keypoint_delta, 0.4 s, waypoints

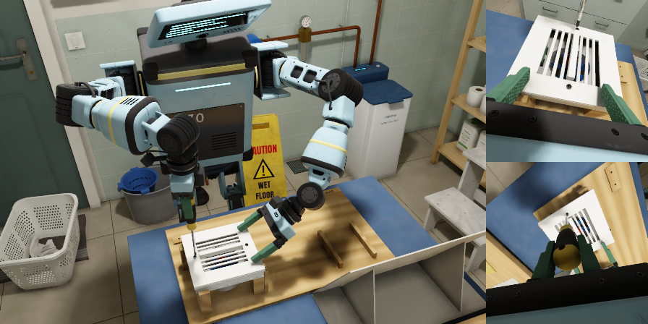R -153 691 775, 1 100 0, 1 0 100, 33. L -13 857 815, -81 53 -26, -30 0 95, 109. Base. Camera 988, -2 59 81, 100 3 0

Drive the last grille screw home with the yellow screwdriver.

R498501502516500541484500460 L500505500501502502501504502 B500500500
